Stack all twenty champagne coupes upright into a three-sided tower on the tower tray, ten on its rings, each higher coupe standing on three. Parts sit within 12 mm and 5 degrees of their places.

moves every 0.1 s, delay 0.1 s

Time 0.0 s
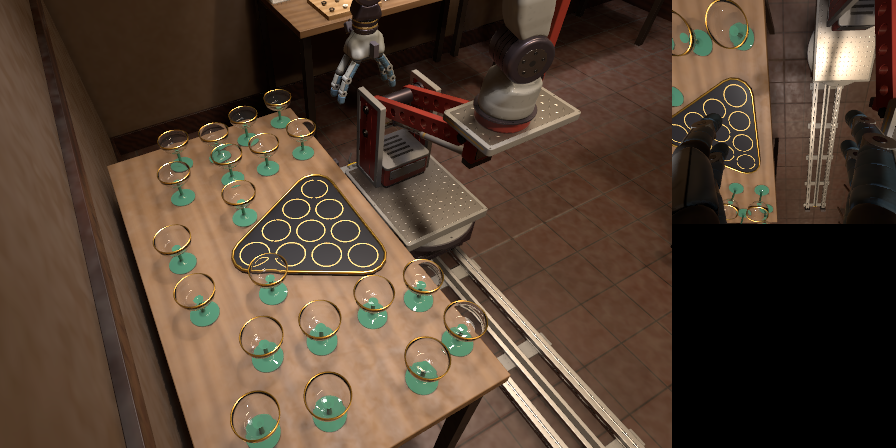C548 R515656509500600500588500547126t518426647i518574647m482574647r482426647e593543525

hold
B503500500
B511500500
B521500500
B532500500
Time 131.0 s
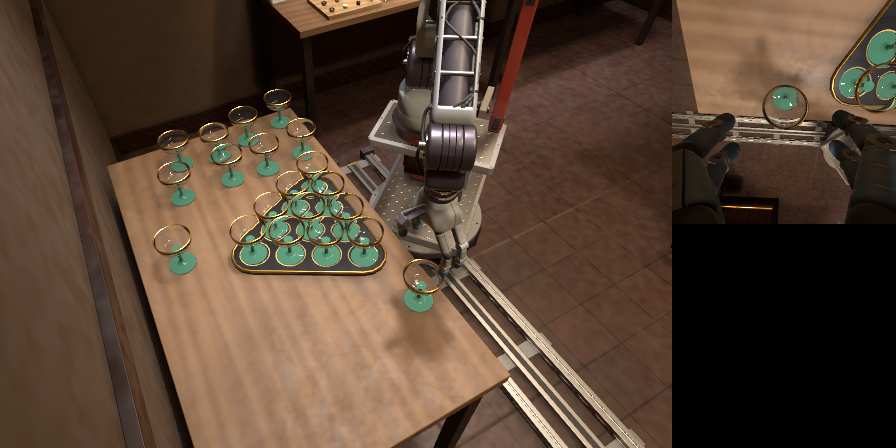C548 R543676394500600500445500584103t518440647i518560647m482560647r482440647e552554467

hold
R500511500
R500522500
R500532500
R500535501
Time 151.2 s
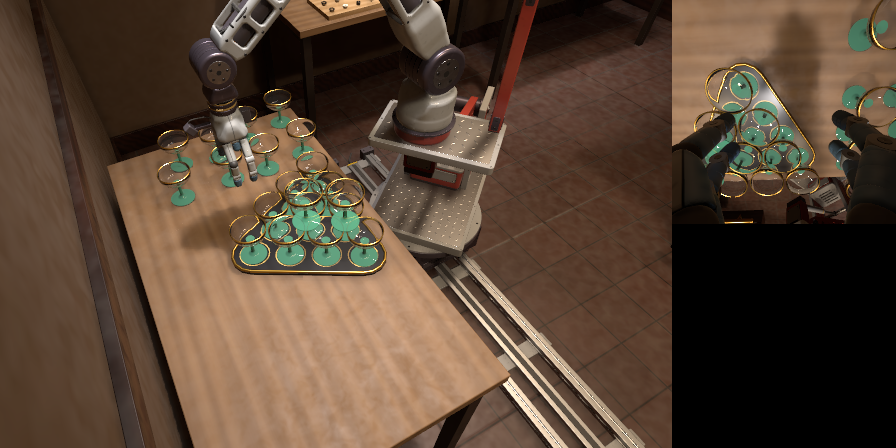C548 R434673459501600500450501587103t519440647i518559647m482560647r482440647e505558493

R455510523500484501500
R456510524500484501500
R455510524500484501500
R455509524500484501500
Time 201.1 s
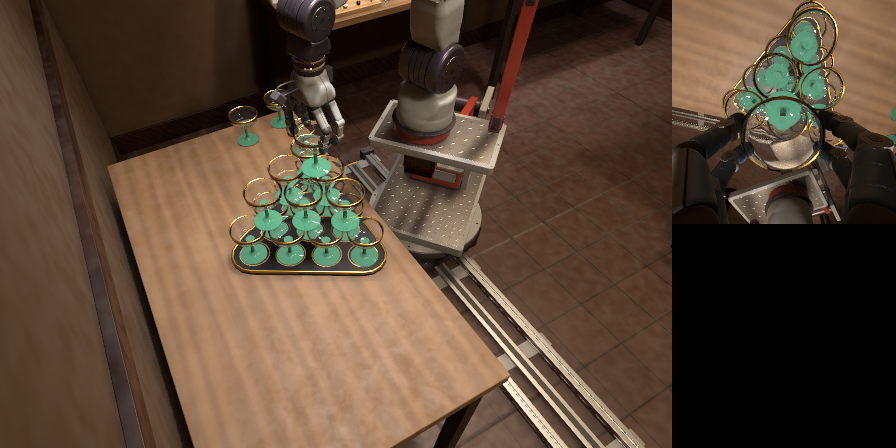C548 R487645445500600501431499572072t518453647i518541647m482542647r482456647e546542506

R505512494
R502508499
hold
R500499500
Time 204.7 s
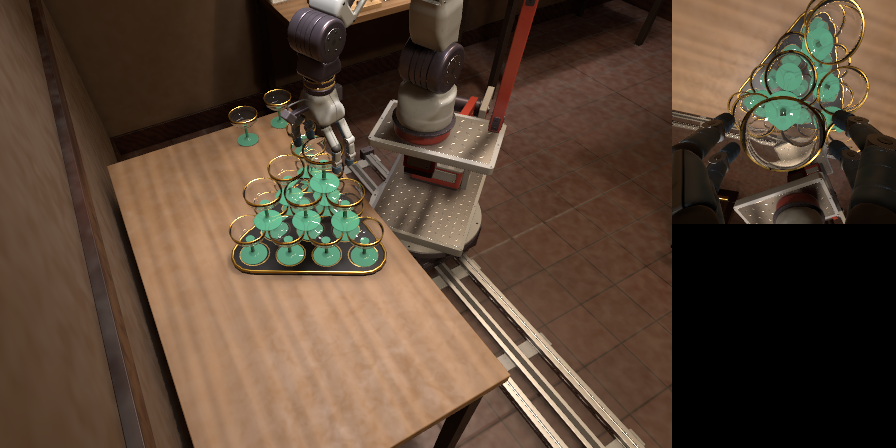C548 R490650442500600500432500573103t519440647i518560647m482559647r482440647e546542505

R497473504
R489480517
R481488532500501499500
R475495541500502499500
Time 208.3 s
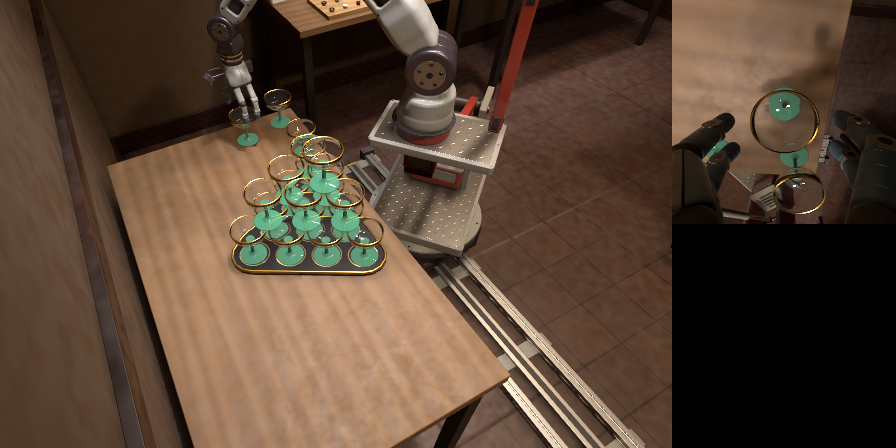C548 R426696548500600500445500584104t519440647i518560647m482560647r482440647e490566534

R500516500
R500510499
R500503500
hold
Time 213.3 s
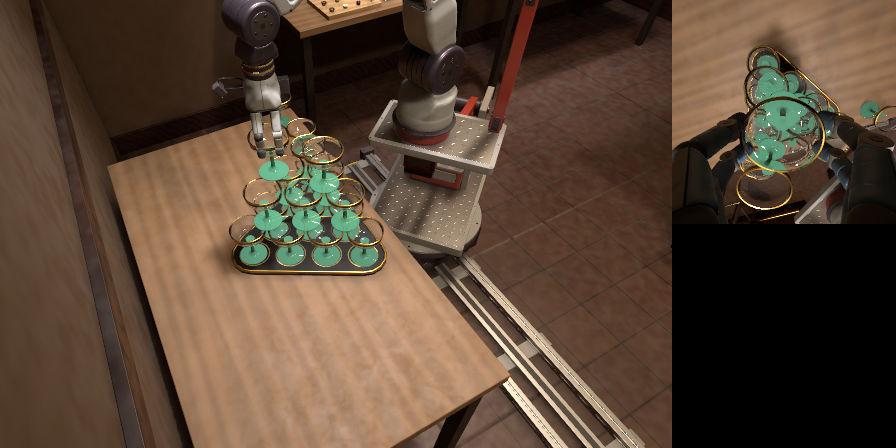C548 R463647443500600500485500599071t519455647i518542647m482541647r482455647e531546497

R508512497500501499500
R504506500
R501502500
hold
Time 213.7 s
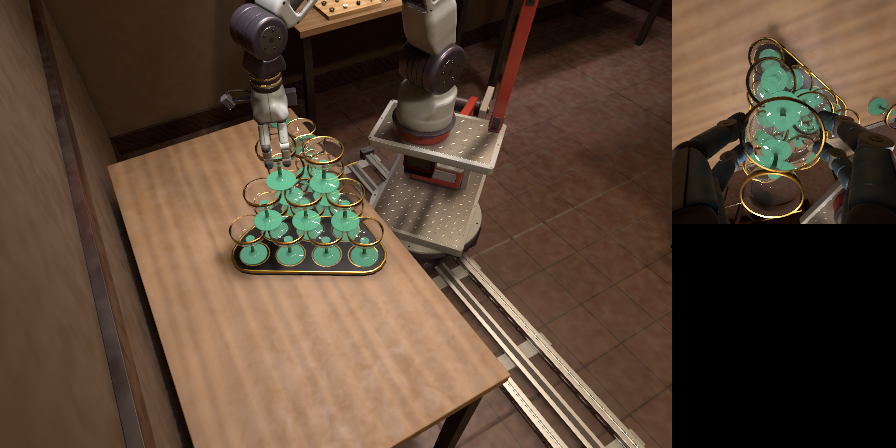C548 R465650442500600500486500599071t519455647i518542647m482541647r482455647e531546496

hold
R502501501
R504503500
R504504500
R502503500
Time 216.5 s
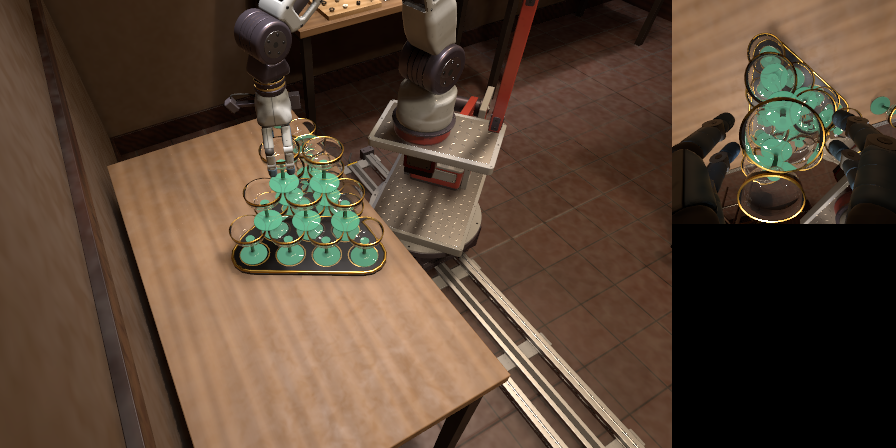C548 R467652443500600500486500599104t519440647i518560647m482560647r482440647e531546496

R500481500
R500474501
R500473505500499500500
R498479520500495500500
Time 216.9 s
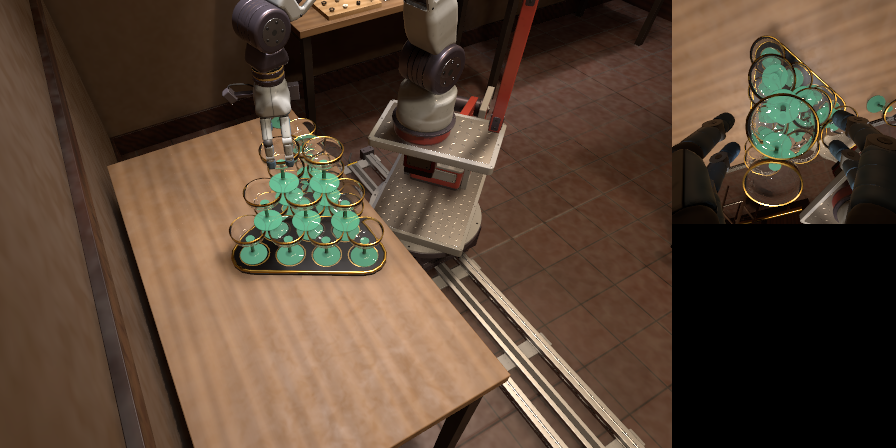C548 R467644443500600500486500599104t519440647i518560647m482560647r482440647e534545499

R495488535500491500500
R493495546500489500500
R494499551500489500500
R494502552500488500500
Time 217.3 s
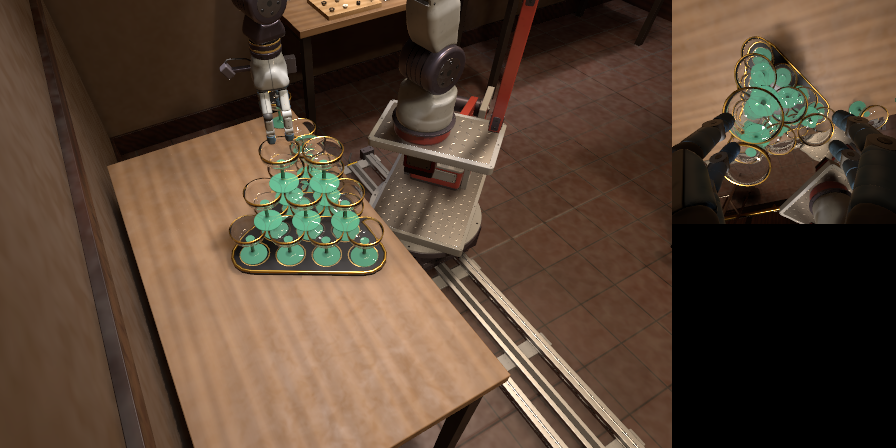C548 R465639456500600500475501597104t519440647i518560647m482560647r482440647e538543505

R495503551501488500500
R497506551501488500500
R500510551501489501500
R502514550501489501500
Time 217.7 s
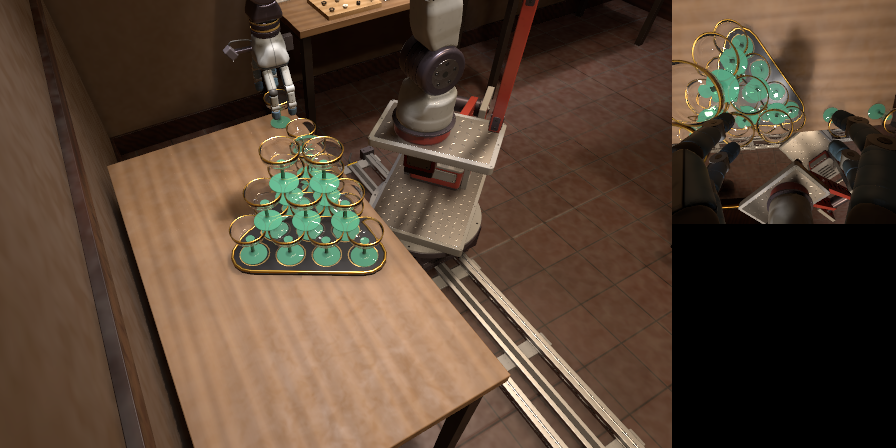C548 R463642481500600499456501590104t519440647i518560647m482560647r482440647e544541514

R504518548501489500500
R506522546501489500500
R508524545501490500500
R509524545501490500500
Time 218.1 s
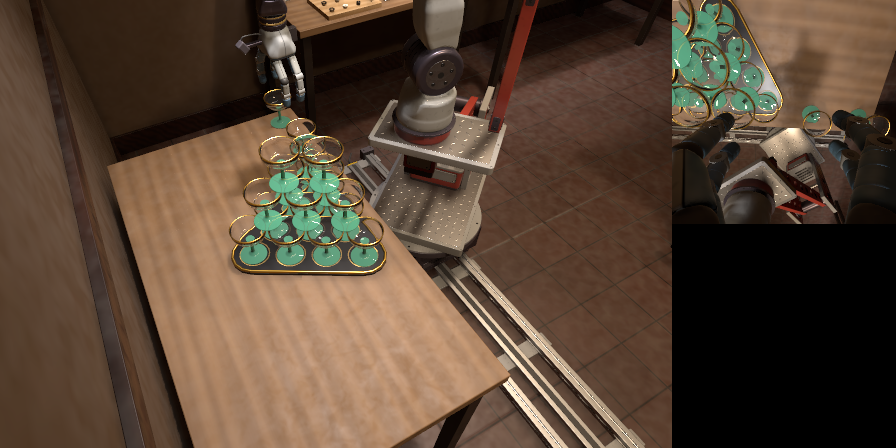C548 R465649499500600499444500583104t519440647i518560647m482560647r482440647e546541516

R509524546500490500500
R508527543500490500500
R507531539501491500500
R507538531501493500500
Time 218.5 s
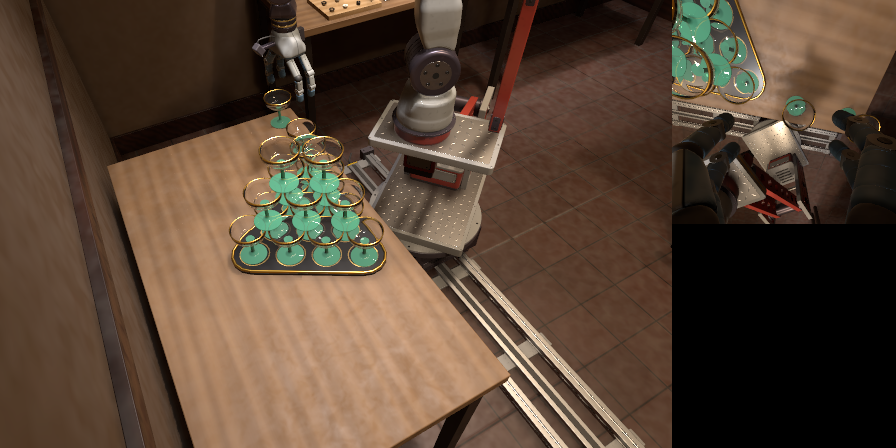C548 R469661520500600499431501572104t519440647i518560647m482560647r482440647e543541519

R506544523501494500500
R504545515501496500500
R502542510501498501500
R501539505
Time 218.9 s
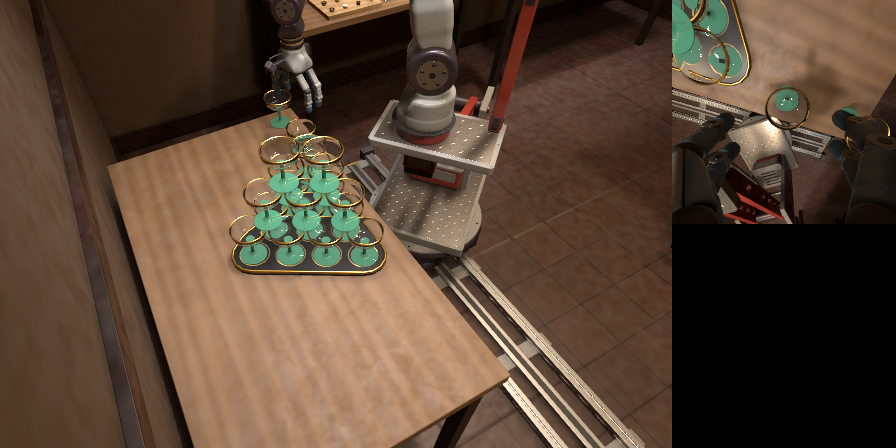C548 R471679529501600499426501567104t519440647i518560647m482560647r482440647e529544522

R501535502
R500529500
R500522500500500500500
R500512499
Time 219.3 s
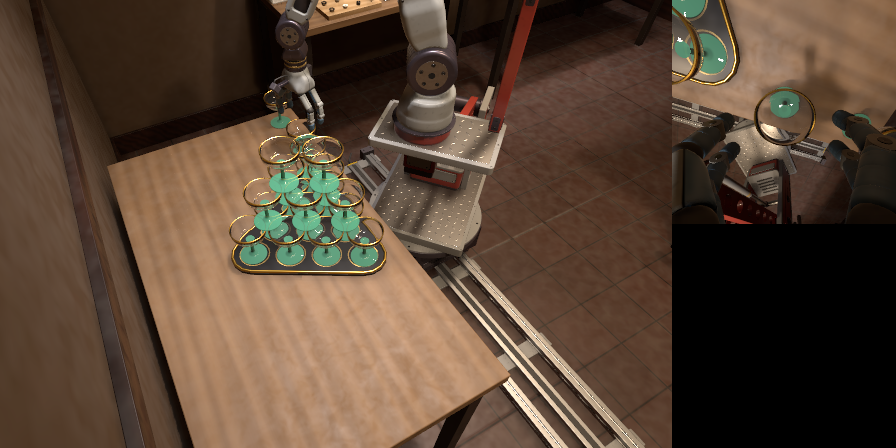C548 R471693530500600500426500567104t519440647i518560647m482560647r482440647e516549524

R500504500
hold
R500500500
R500501500
R499508501
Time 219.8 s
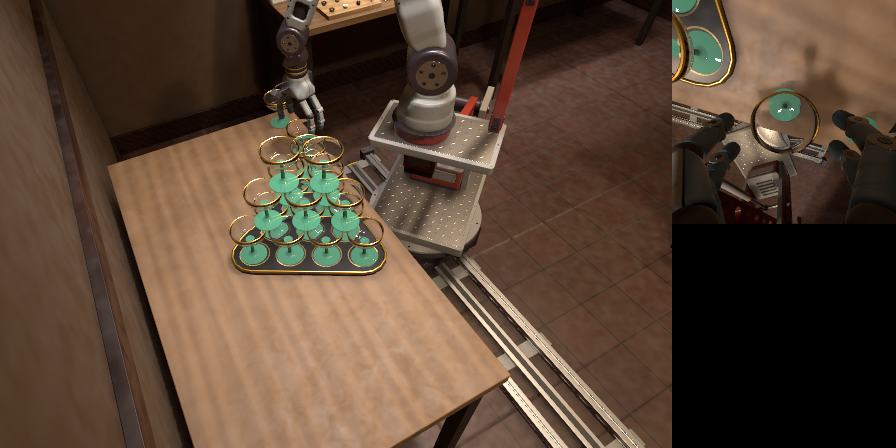C548 R471695530500600500426500567104t519440647i518560647m482560647r482440647e515549524

R498515502
R498518501
R499516500
R500510500
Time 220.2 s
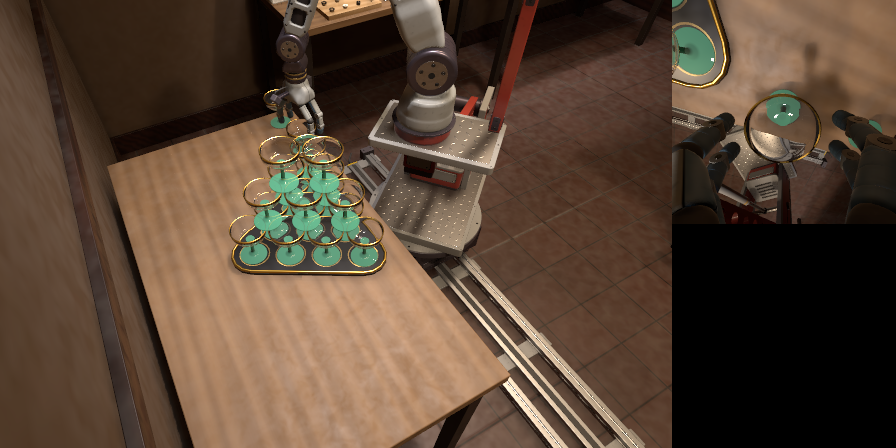C548 R470701530500600500426500567104t519440647i518560647m482560647r482440647e508553525

hold
hold
Rt500502500i500499500m500499500
Rt500506500i500495500m500496500r500504500
Rt500509500i500492500m500492500r500507500
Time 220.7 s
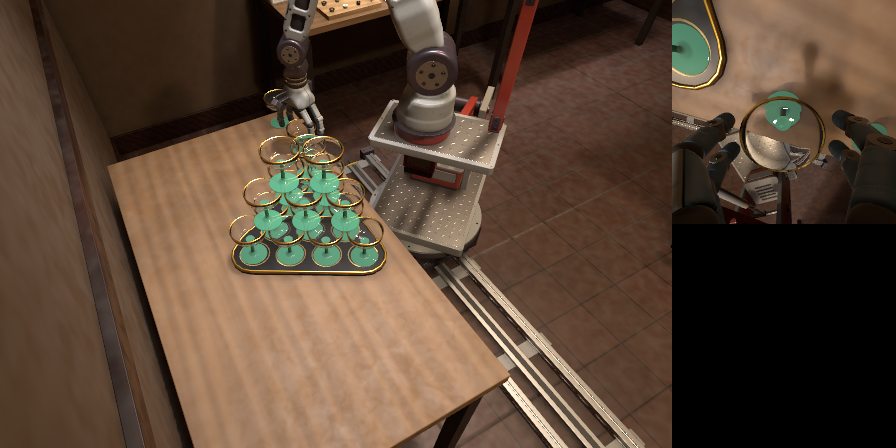C548 R470703530500600500426500567102t519441647i518559647m482559647r482440647e507553525

Rt500510500i500490500m500490500r500510500
Rt500508500i500489500m500489500r500510500
Ri500489500m500489500r500511500
Rt500504500i500495500m500495500r500510500
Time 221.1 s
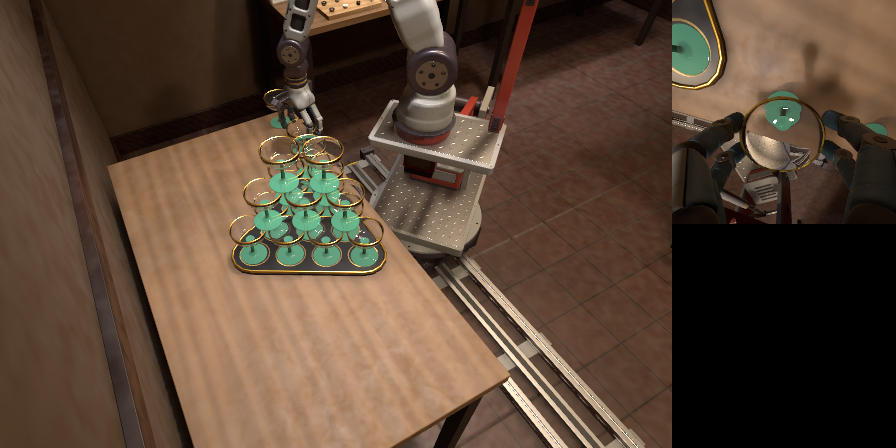C548 R470703530500600500426500567076t519453647i518545647m482546647r482453647e507553525

Rt500505500i500495500m500495500r500504500
Rt500496500i500498500m500498500r500501500
Rt500499499i500492499m500492499r500506499
Rt500504500i500487499m500487499r500512499
Rt500507500i500486499m500486499r500515499
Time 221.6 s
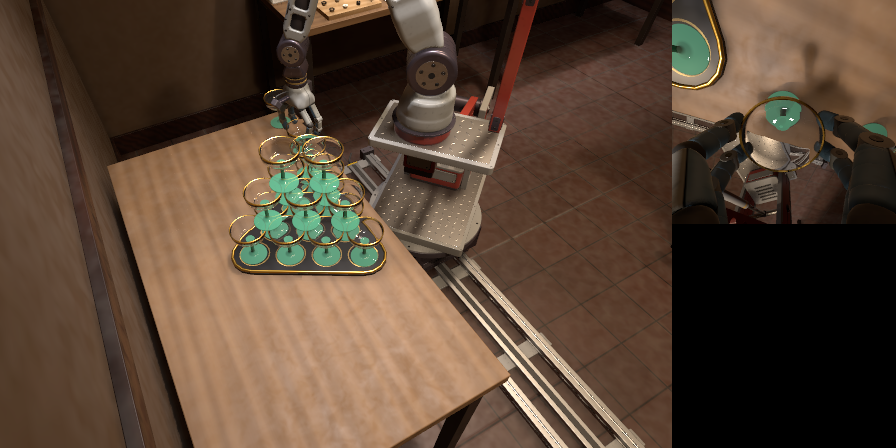C548 R470703530500600500426500567073t519452647i518542646m482542646r482455647e507553525

hold
R500498500
R500493500
R500486500
R500477500
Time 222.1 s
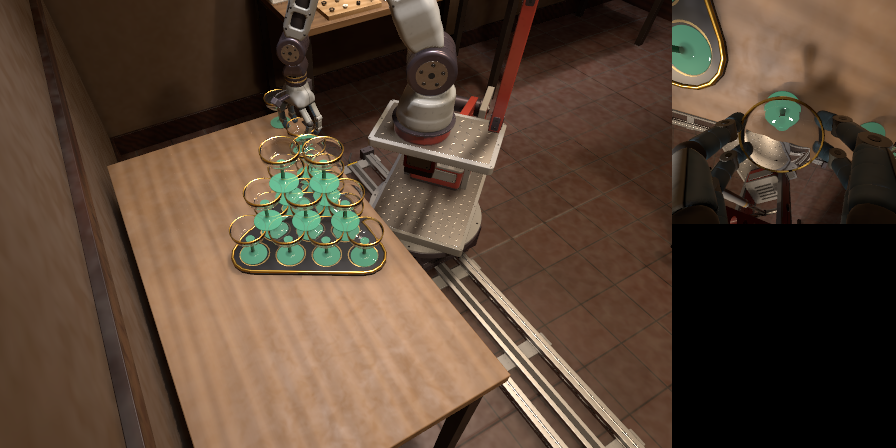C548 R470700530500600500426500567072t519453647i518541647m482541647r482455647e510552525

R500469500
R500459500
R500453500
R500448500
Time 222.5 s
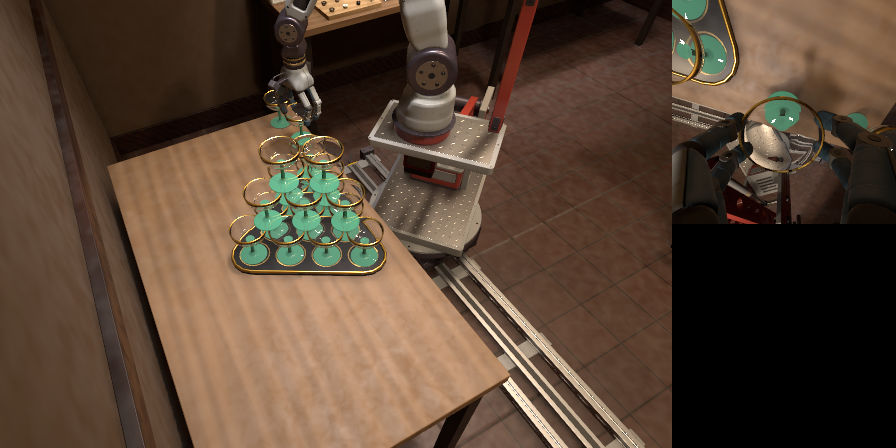C548 R470684530500600500426500567072t519453647i518541647m482541647r482455647e526545523

R499446500
R500445500
R500446498500499499500
R501447492500497499500
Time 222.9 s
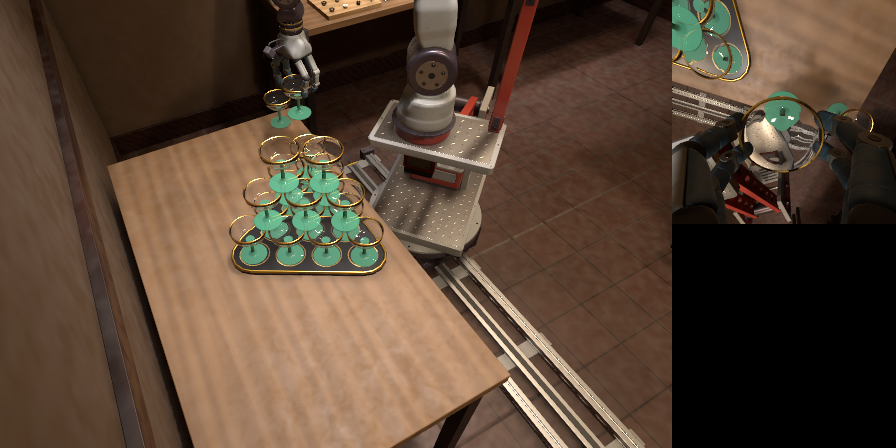C548 R470660530500600500425500566072t519453647i518541647m482541647r482455647e545541520

R502451483500495500500
R504462470500491500500
R505474458500487500500
R506488450500484499500
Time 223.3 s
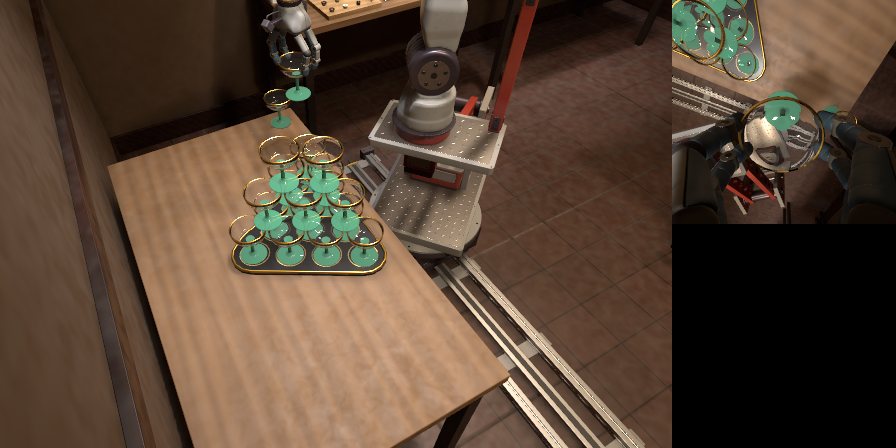C548 R472644518500600501417499556072t519453647i518541647m482541647r482455647e558540519

R507497447499483499500
R507502445499483500500
R508502445499483500500
R508503445499482500500
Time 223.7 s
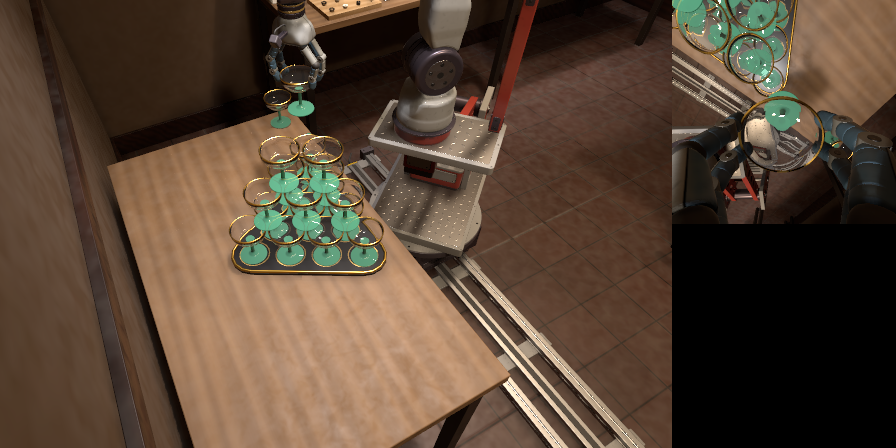C548 R475643495500600501406500534071t519453647i518540647m482541647r482455647e558540518

R507503446499482500500
R507503448499483500500
R506504451499485499500
R504508461499489499500
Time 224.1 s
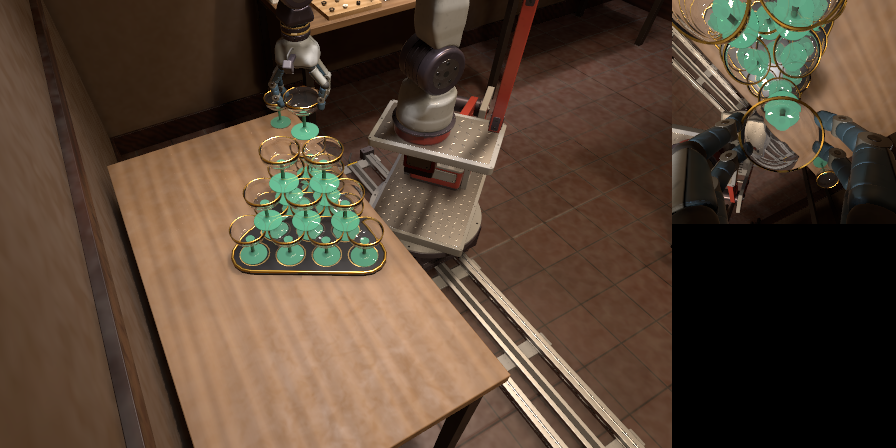C548 R478644473500600501400500510071t519453647i518540647m482541647r482455647e552540515

R502514471499493500500
R501515481499496500500
R500513489
R500507496
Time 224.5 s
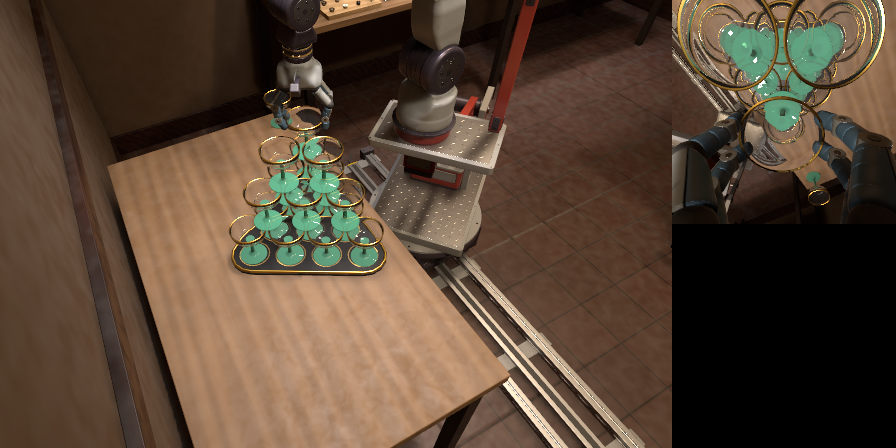C548 R479650464500600500400500503071t519453647i518540647m482541647r482455647e547541511

R500502499
hold
hold
R499501498
R498503497
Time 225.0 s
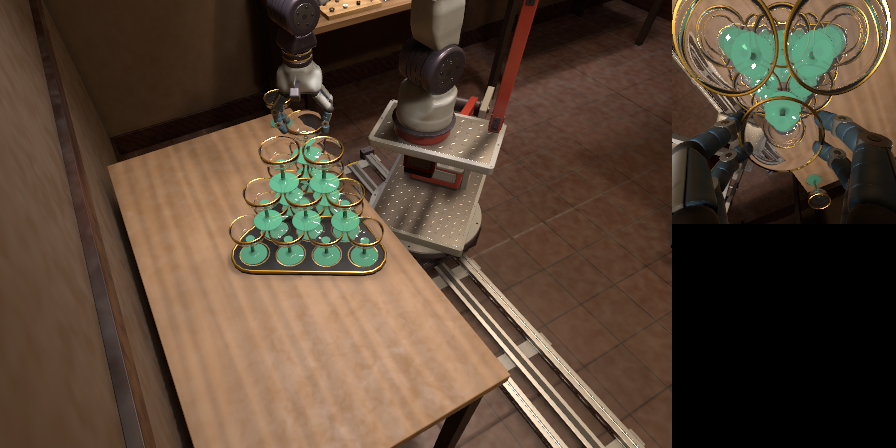C548 R479650464500600500400500503071t519453647i518540647m482541647r482455647e546541510

R498504496
R498503497
R499503498
R500503500
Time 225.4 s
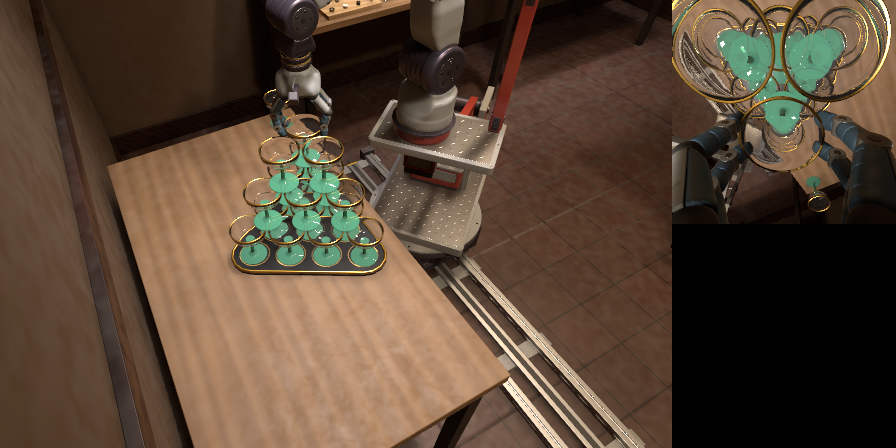C548 R478652462500600500400500503071t519453647i518540647m482541647r482455647e545541509

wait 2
R500501500t500505500i500491499m500491499r500512499
Rt500502500i500497500m500497500r500504500
Rt500499500i500501500m500501500r500499500
hold
Rt500499500i500501500m500501500r500499500
Rt500499500r500499500
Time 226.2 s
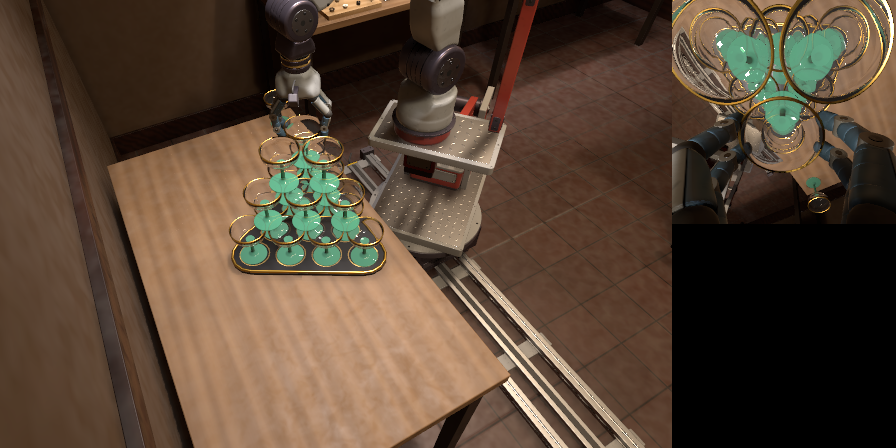C548 R478653462500600500400500503075t519451647i518542647m482543647r482453647e544541509

Rt500497500i500503500m500503500r500497500
Rt500494500i500508500m500508500r500494500
Rt500491500i500513500m500513500r500491500
Rt500490500i500514500m500514500r500489500
Ri500510500
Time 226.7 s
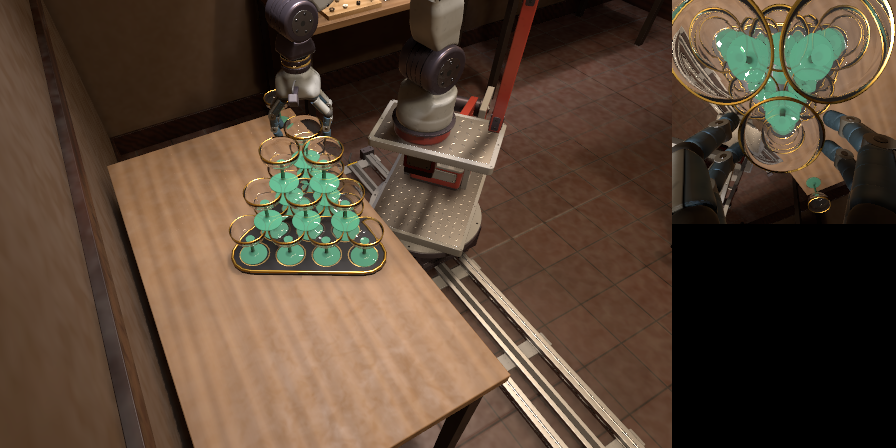C548 R478653462500600500400500503093t519443647i518552647m482553647r482446647e544541509

Rt500498500
Rt500501500
hold
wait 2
R500490500
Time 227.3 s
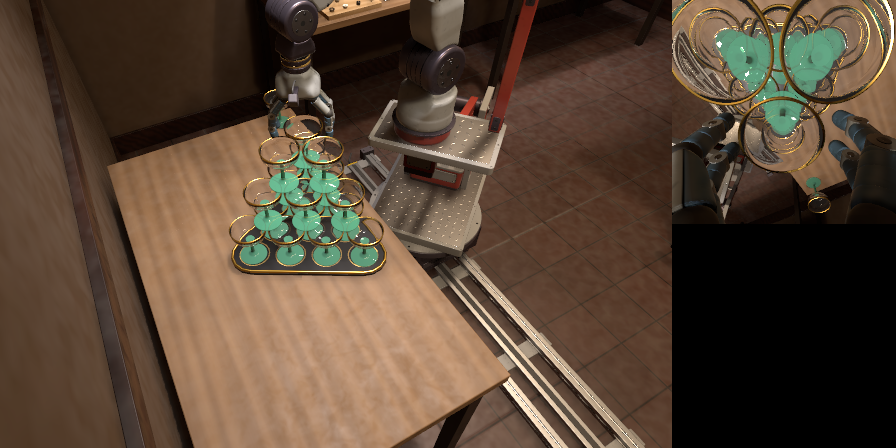C548 R478653462500600500400500503103t519440647i518559647m482559647r482440647e544541509

R501480500
R501474501
R499474505500501500500
R495480520500503500500
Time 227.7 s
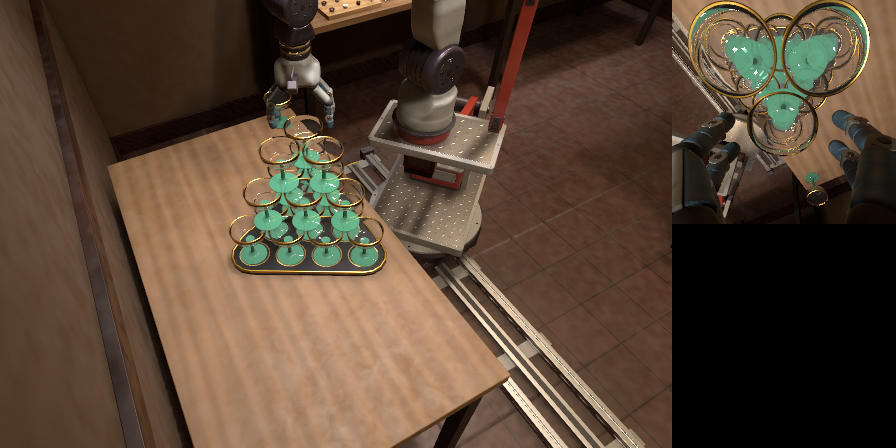C548 R478643463500600500400500503103t519440647i518559647m482560647r482440647e549541512

R492488535500504500500
R489495545500505500500
R488499550501506500500
R488502552501506500500
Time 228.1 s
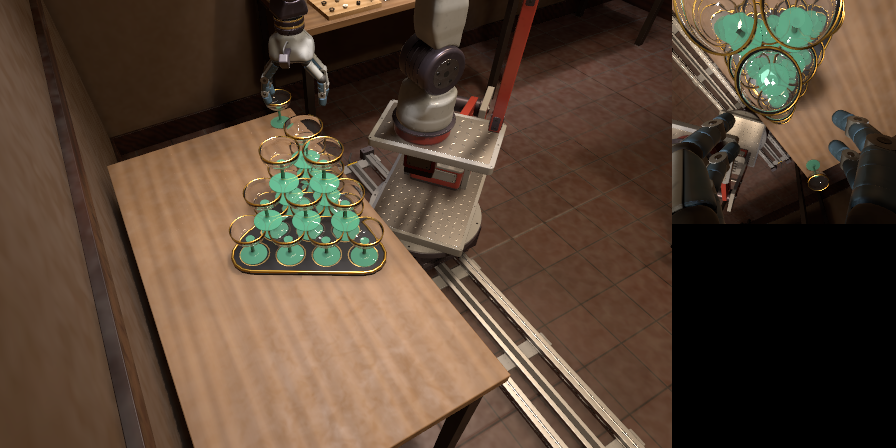C548 R474640481500600499401500511103t519440647i518559647m482560647r482440647e553540517

R488504551501506500500
R488509551501506500500
R488514550501505500500
R487519549501505500500
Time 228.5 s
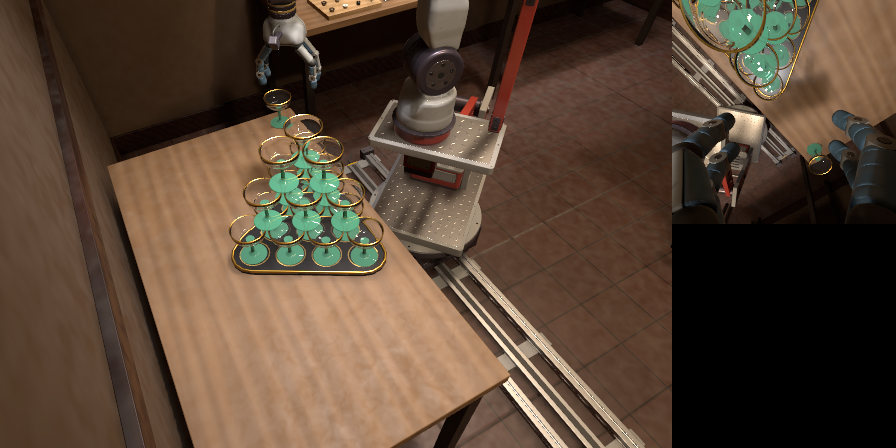C548 R469643502500600499402500519103t519440647i518559647m482560647r482440647e553540518

R487522547501505500500
R488524546501505501500
R489525545501505501500
R489525545501506500500
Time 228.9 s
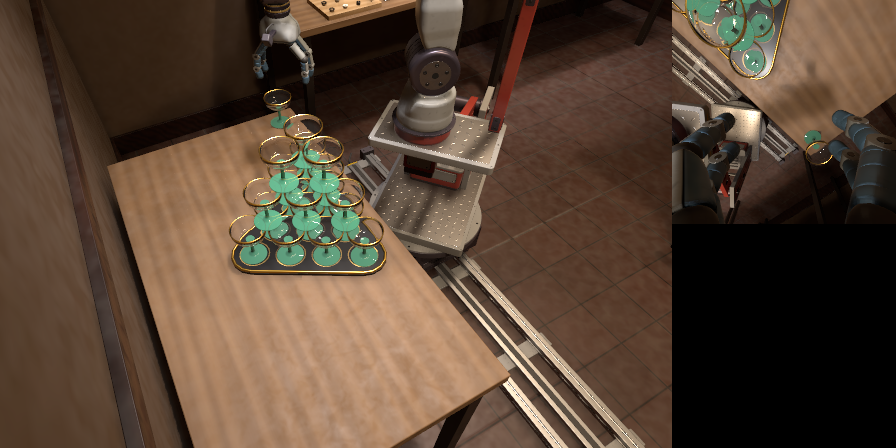C548 R464653522500600499404500527103t519440647i518560647m482560647r482440647e545541519

R488525545501506500500
R488525545501505500500
R487525545501505500500
R487525545501505500500
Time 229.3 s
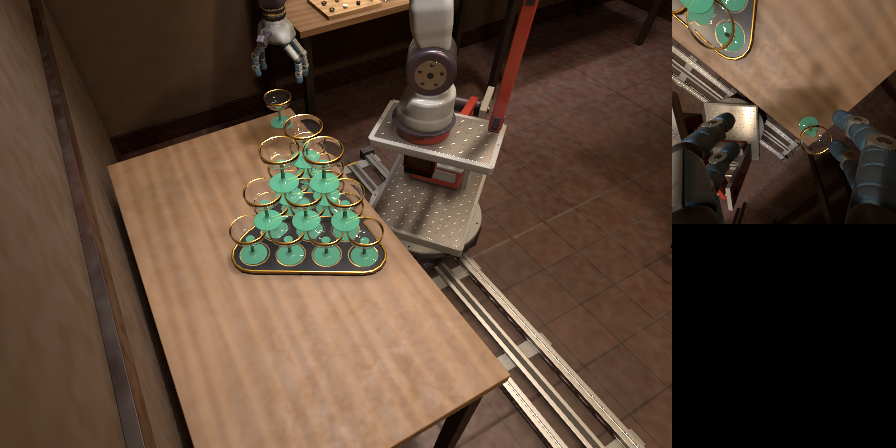C548 R458663541501600499406501534103t519440647i518560647m482560647r482440647e532544525

R487525545501505501500
R487526544501505501500
R488527542501505500500
R490530536501504500500
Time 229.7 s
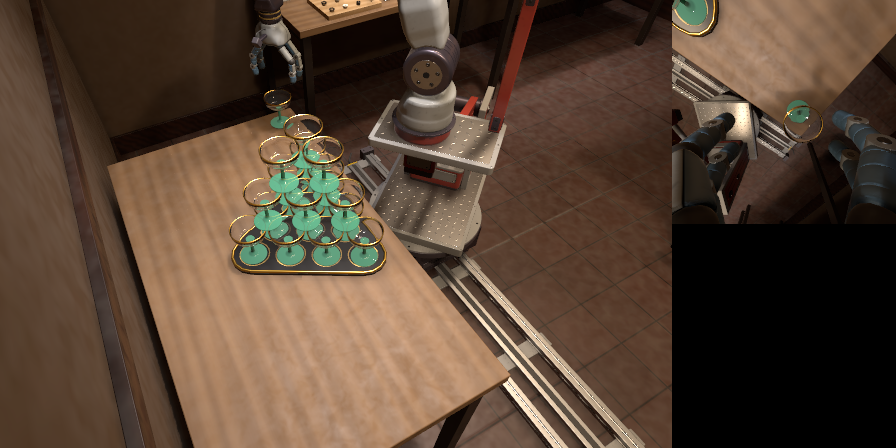C548 R453674560500600499409501541103t519440647i518560647m482560647r482440647e519549534

R492533529501503500500
R494536520501502501500
R496536513501502501500
R499530507
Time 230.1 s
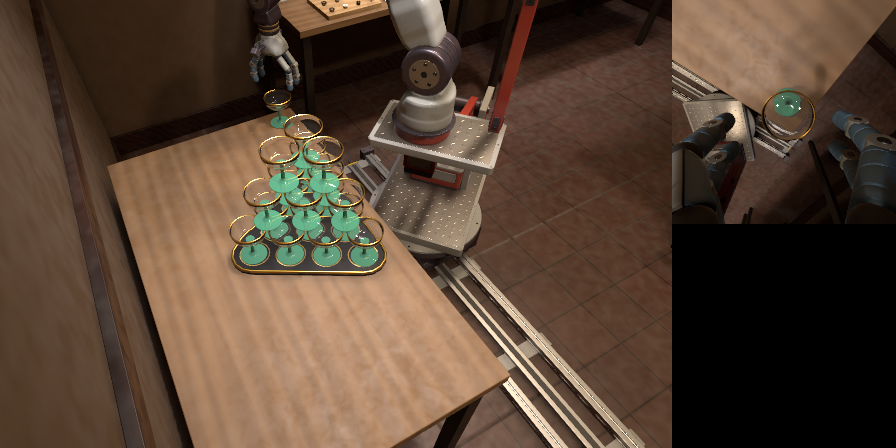C548 R451687569500600500410500544103t519440647i518560647m482560647r482440647e510554541

R499523503
R500513500
R500505499500500500500
hold
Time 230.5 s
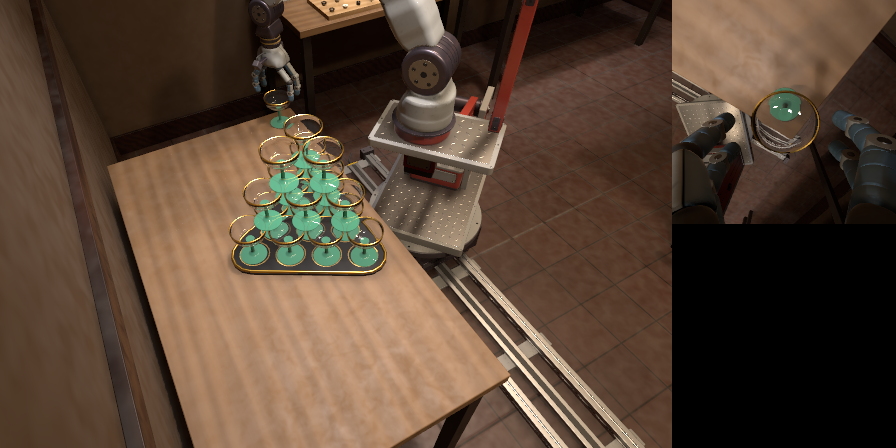C548 R450695570500600500411500545103t519440647i518560647m482560647r482440647e504559545

hold
R498508501
R497516501
R498519500
R499516500
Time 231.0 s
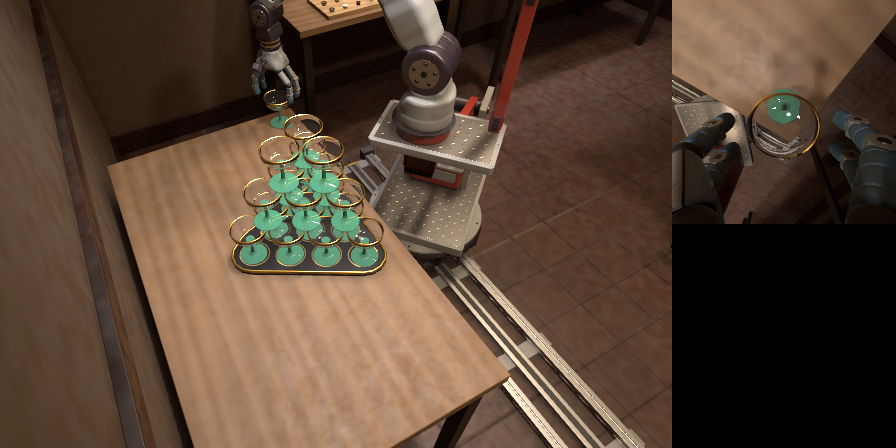C548 R450699571500600500411500545103t519440647i518560647m482560647r482440647e501561546

R500510500
hold
R500500500
Rt500502500i500499500m500499500r500501500
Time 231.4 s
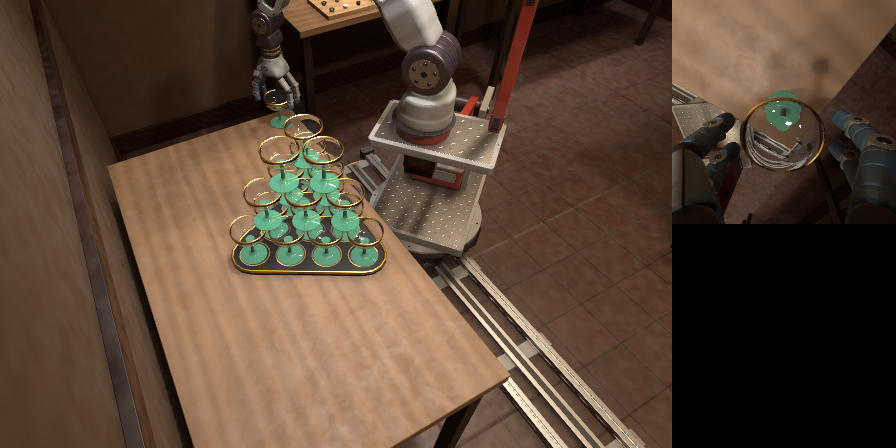C548 R450703571500600500411500545103t519440647i518560647m482560647r482440647e499563547

Rt500506500i500496500m500495500r500504500
Rt500509500i500493500m500492500r500508500
Rt500510500i500490500m500490500r500510500
Rt500507500i500489500m500489500r500511500
Rt500505500i500489500m500489500r500511500
